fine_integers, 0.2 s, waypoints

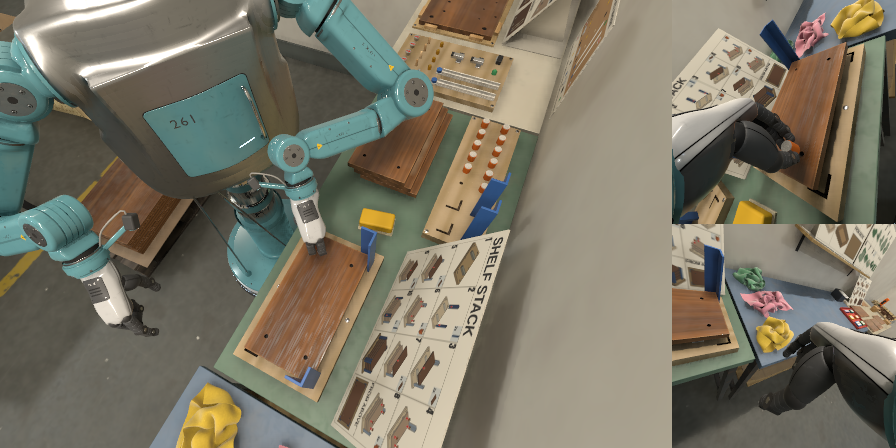R 375 -252 180, 2 18 -98, 95 -31 -3, 47, tips 15 4 124, 15 89 126, 6 44 74. L 369 81 102, 0 0 -100, -100 8 0, 13, tips 16 -32 125, 24 -60 125, 6 -59 126. Base. Camera 687 21 808, -42 16 -89, 47 88 -6
37496,-25209,17980,-24333,-17636,-1860,4689,1492,434,12407,1515,8890,12579,587,4356,7441,36903,8089,10201,21222,-23095,23,1251,1559,-3199,12472,2380,-6022,12510,631,-5878,12557,0,0,0

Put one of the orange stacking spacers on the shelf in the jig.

37473,-25184,17985,-24332,-17636,-1856,4671,1503,438,12452,1507,8823,12548,590,4359,7365,36803,8102,9701,21226,-23087,25,0,1565,-4026,12263,2315,-5705,12414,606,-5379,12356,16,-8,-2
